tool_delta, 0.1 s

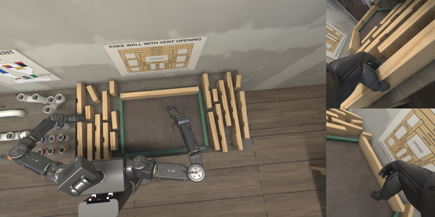R 45 1209 208, 0 100 0, -55 0 83, 48, tips 13 9 104, 18 70 105, 4 70 105, -10 70 102, -23 72 92. L -670 1392 182, 0 100 0, -99 0 -12, 47, tips 12 -10 104, 18 -69 105, 3 -70 105, -10 -71 102, -23 -72 91. Base. Camera 1460, 0 98 20, 100 0 0

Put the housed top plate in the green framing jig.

R500500500500500500499t500499500i500500500m500500500r500500500l500500500 L500500503500500500501t500500500i500500500m500500500r500500500l500499500 B500500500
